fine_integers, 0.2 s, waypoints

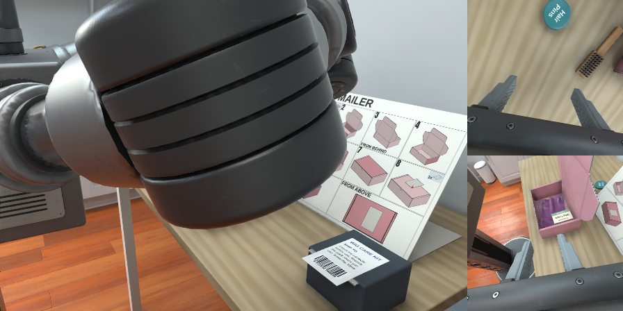R 407 -246 252, 0 79 -62, 100 0 0, 40. L 667 247 115, 7 -15 -99, -96 -27 -3, 88. Base. Camera 112 -765 425, 42 84 -34, 89 -45 0
40678,-24583,25210,-16782,-16809,-8212,3970,66698,24686,11487,24283,-18502,2323,8831,0,0,0

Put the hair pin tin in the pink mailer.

40670,-24572,25212,-16838,-16853,-8068,3970,66670,24718,11506,24271,-18522,2357,8831,10,-1,6
